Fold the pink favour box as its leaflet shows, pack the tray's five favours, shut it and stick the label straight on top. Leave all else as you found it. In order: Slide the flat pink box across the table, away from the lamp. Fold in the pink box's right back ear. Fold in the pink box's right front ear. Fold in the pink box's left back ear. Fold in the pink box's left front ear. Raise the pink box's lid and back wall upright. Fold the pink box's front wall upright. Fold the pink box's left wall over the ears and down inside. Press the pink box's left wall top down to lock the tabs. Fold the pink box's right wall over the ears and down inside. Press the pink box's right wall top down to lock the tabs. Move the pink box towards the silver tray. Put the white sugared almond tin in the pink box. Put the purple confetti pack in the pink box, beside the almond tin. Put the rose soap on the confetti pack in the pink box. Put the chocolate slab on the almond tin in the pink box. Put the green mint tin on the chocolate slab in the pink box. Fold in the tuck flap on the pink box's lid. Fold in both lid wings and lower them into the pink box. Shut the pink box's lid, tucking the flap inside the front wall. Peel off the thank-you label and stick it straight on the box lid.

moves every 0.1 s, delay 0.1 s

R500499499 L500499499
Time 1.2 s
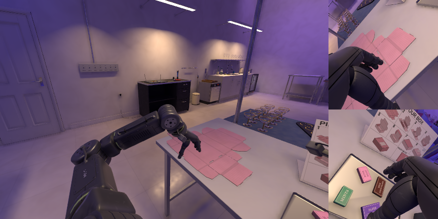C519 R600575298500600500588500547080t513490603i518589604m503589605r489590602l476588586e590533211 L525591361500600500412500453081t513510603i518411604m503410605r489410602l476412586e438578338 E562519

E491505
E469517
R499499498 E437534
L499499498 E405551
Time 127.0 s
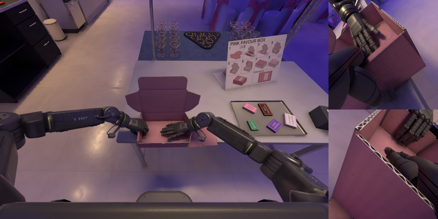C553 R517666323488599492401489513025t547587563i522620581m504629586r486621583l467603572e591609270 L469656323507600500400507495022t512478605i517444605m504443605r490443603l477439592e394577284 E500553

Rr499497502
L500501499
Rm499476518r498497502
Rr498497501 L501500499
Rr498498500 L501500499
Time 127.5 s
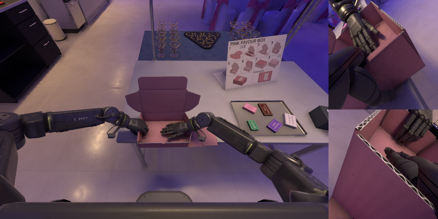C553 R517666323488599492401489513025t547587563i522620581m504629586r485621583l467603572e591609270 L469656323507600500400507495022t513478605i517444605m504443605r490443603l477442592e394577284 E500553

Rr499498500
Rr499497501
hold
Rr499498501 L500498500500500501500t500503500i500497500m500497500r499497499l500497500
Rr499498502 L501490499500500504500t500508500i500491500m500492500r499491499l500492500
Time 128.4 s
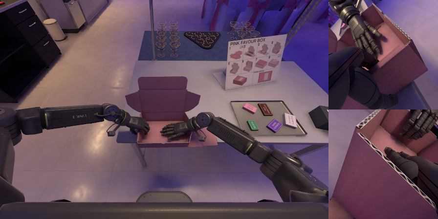C553 R517666322488599492401489513025t547587563i522620581m504630585r485621581l467603572e591609270 L469650323502600499400502495042t512488605i517433605m504433605r490433602l477431592e392570285 E500553

Rm499473520r500498504 L493458498500500501500
L486467497e486481489
Rr500496505 L479478497e485485486
Rr500497503 L482489498e489493488
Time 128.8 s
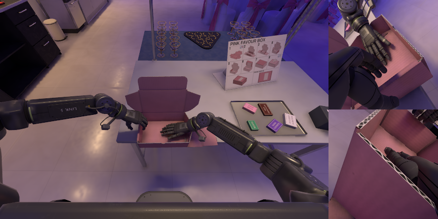C553 R517666322488599492401489513025t547587563i522620581m504629585r485622582l467603572e591609270 L466637322500600500400500495044t512489605i517433605m504433605r489432602l477431592e388563282 E500553

L489495499e494497493
Rr500498503 L496499499
Rr500497504
Rr500498503
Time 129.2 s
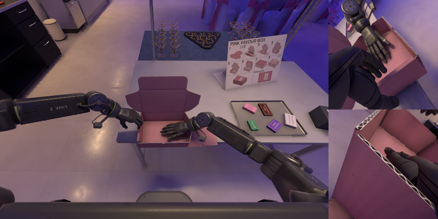C553 R517666323488599492401489513025t547587563i522620581m504629585r485622582l467603572e591609270 L462635322501600499400501495044t512489605i517433605m504433605r489432602l477431592e386563280 E500553

hold
Rm499473520 L501503500
Rr500497504 L503508500
Rr501496504 L504512500
Rr501495505 L503513500
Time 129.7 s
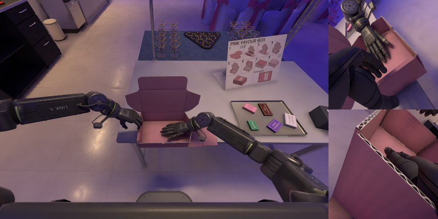C553 R517666323488599492401489513025t547587563i522620581m504629585r485622582l467603572e591609270 L462637322501600499400500495044t512489605i517433605m504433605r489432602l477431592e387564280 E500553

Rr500498502 L502510500
L501506500
Rr500499501
Rm499474519r500499500 Lm500499501
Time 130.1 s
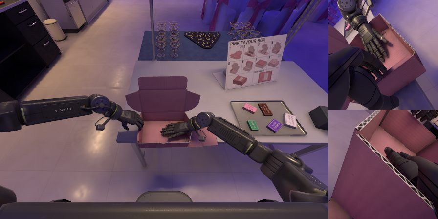C553 R517666323488599492401489513024t547587563i522620581m504628586r485621583l467603572e591609270 L463639322501600500400501495044t512489605i517433605m504433604r489432602l477431592e387565281 E500553

Rr500498500 L500503500
Lm499498502
Rr500498500
Rm499474520 L500505500i501500500
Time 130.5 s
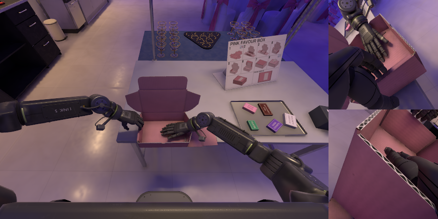C553 R517666323488599492401489513025t547587563i522620581m504629585r485621581l467603572e591609271 L463639322501600500400501495044t512489605i517433605m504434604r489432602l477431592e387565281 E500553

Rr500501499 L501508501m499497502
Rm499474520r500501499 L500510501
Rr500498503 L499512500m499496503
Li499500500m499494504
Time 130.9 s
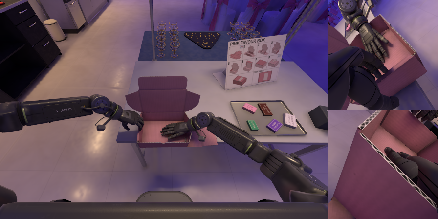C553 R517666323489599492401490513025t547587563i522620581m503630584r485622580l467603572e591609271 L463640323502600500400502495043t512489605i518433605m504435603r489432602l477431592e388565282 E500553

Rr501497504 L498511500499500502500
Rm500473521r501497504 Lm499493505
Rr501498502 Lm499492505
Rr501498503 Lm499491506
Rm500472521r501497503 Lm499490506
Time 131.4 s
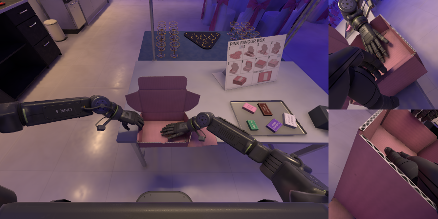C553 R517666323489599492401490513025t547587563i522620581m503630585r485622581l467603572e591609271 L463640323502600500400502495043t512489605i517432605m503436603r489432602l477431592e387566282 E500553

R502506499498499493500r501498503 Lm499489506
R502503500499499490500r501496504 Lm499488506
R502499501500499488500r501496505
R502498501500499487500m501472520r501497504 Lm499487506
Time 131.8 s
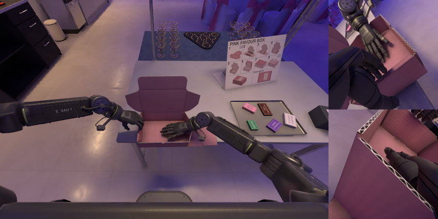C553 R517665323490599492401491513025t547587563i522620581m503629585r485622582l467603572e591609272 L463639323503600501400503495043t512489605i517433605m503435604r489432602l477431592e387566282 E500553

R501496500500499487500r500497503 Lm499487505
R501495499499499488500m501474518r500499501
R500493499r500499501 Lm499487505
R500492499498500492500r500503497
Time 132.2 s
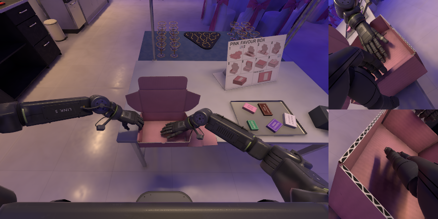C553 R517662323500600494401501512023t547587563i522620581m502625590r485618585l467603572e591607274 L463639323503600501400503495043t512489605i517433605m504434604r489432602l477431592e388566281 E500553

R499494498497501494500m502477515r500503497 Lm499487505
R498499498
R498506498497501497500m502485509
R499512498497501497500m502488507
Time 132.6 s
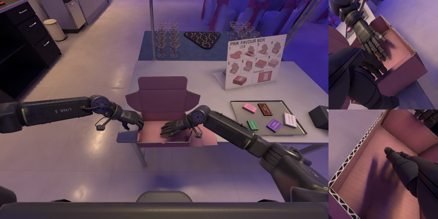C553 R516659323504600492401505513018t547587563i522620581m503616597r485621582l467603572e590606275 L463639323503600500400503495044t512489605i517433605m504434604r489432602l477431592e387565281 E500553

R500516498497501497500m502490506 Lm498486504
R500520498m502492506
R500520498497500496500m502492506
R499518499m501492506 Lm499484504
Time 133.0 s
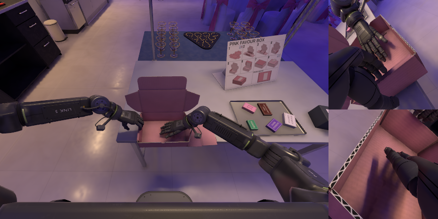C553 R515661323501600492401503515020t547587563i522620581m504619595r485622582l467603572e590607275 L463639323502600501400502495043t512489605i517433605m503435604r489432602l477431592e387566282 E500553

Rm501493506
R497514499m500493506
Rm499494506 Lm499483504
Rm499493506
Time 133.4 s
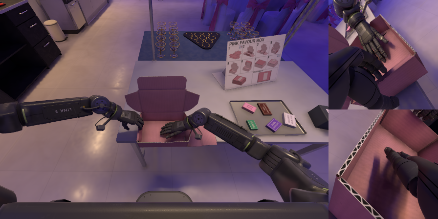C553 R515662323499600492401500515023t547587563i522620581m506625590r485622582l467603572e589607274 L463639323502600501400502495043t512489605i517433605m503435604r489432602l477431592e387566282 E500553

Rm498493506 L498511501m499482504
Rm498493507 L498507501
Rm498494507 L498502501
L498497501498500502500
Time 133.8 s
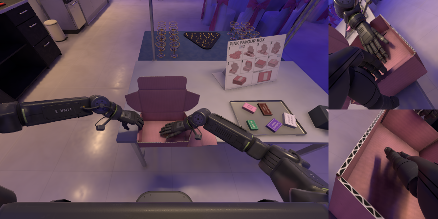C553 R515663323500600491401501515025t547587563i522620581m505629586r485622582l467603572e589608274 L463639323502600500400502495043t512489605i517433605m503434604r489432602l477431592e387565281 E500553

Rm497492508r500500499 L498494501496500502500m499483503
Rm496492508 L499495502493500501500m499487502
Rm496491509r499499502 L499495502490500500500m501507499
Rm496490511r499499501 L499499500m501511499
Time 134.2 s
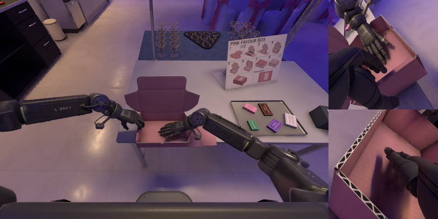C553 R515663322501600491401502514026t547587563i522620581m506632582r486623579l467603572e589607273 L462638322501600495400500495051t512489605i517433605m502418608r489432602l477431592e388564281 E500553

Rm496489512r499498502 L499504500495500500500m501511498
Rr500497503 L499506500m500507498
Rm496487513 L498507500
Rm496487513r500498503
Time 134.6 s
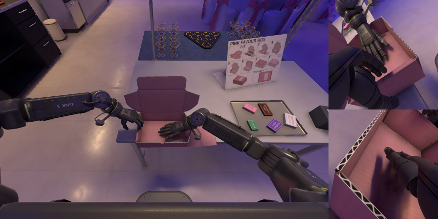C553 R515663322501600491401503514026t547587563i522620581m505632582r485623579l467603572e589607273 L462639322501599489400500495045t512489605i517433605m503432606r489432602l477431592e389566282 E500553

Rm496486514 L499503499
Rr500497503
Rm496486514r500497504
Rr500496504
Rm495485515
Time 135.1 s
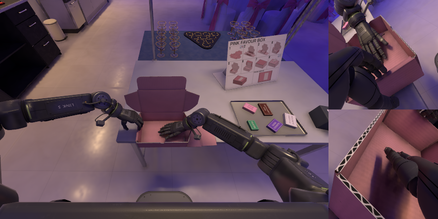C553 R515663322501600491401502514026t547587563i522620581m504631583r485623580l467603572e589607274 L462639322501599489400500495045t512489605i517433605m503432605r489432602l477431592e389566282 E500553

Rm495484515r500496504 L500502500
L500504501
Rm496484515r500496505 L500506501
Rm496483515r501496505 L499508500
L499508500
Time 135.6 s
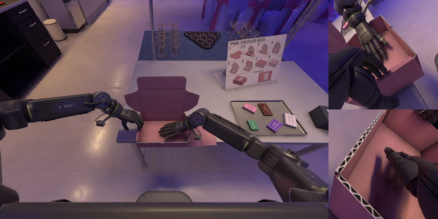C553 R515663322501600491401502514025t547587563i522620581m504630584r484622581l467603572e589608274 L462640323501599489400501495045t512489605i517432605m503432605r489432602l477431592e389567283 E500553

Rm496483515 L498508500i501500500
Rm496483515 L498507500m500502500
Lm500503500
Rm496482516 Li500502500r500502500
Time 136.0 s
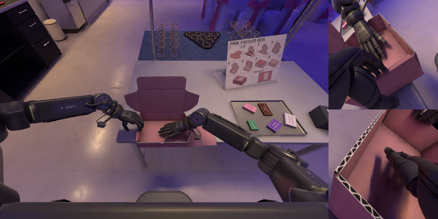C553 R515663322501600491401502514025t547587563i522620581m504630584r485622582l467603572e589608274 L462642322501599489400501495046t512489605i518431605m503431605r489430602l477431592e389567283 E500553

Lr500503500
Li500503500m501504500
hold
Rm496481516 Li499503500r500503501
Rr501497504 L501499501i499503500m500504499r500504501
Rm496481517 L503496501499501500500
Rr501498503 L502489501i500503500m500504499
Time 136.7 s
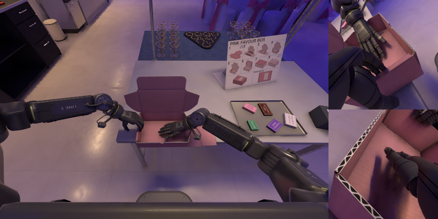C553 R514663322500600491401502514025t547587563i522620581m504630585r485622582l467603572e589608274 L462642322501599489400501495045t512489605i518432605m504431606r489431603l477431592e390567283 E500553

Rm496481517r501497503 L500482501r501502499
Rr501497503 L496483500m499503500
L493490500i500499500m499500500r500499499
L494499500i500498500m500498501r500498500
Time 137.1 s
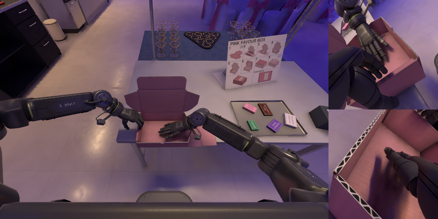C553 R515663322500600492401501514025t547587563i522620581m504629585r485621583l467603572e589607274 L463638323501599489400501496042t512489605i518434605m504435605r490434602l477431592e389566283 E500553

Rm495482515r501498501 L497505500m500497500
Rr501499500 L498508500r500499500
Rr501499500 L499509500
Rr501499500
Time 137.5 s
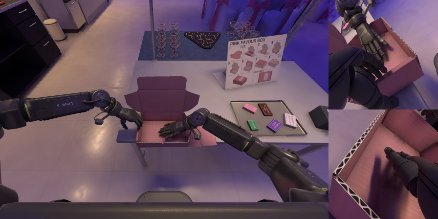C553 R515663322500600492401501514025t547587563i522620581m504629586r485620584l467603572e590608274 L461638323501599489400501496044t512489605i518433605m503433605r490432602l477431592e389566282 E500553

Rr501499499
Rr501500498 L499504500500500501500m500499502
Rr501500498
Rr501498499
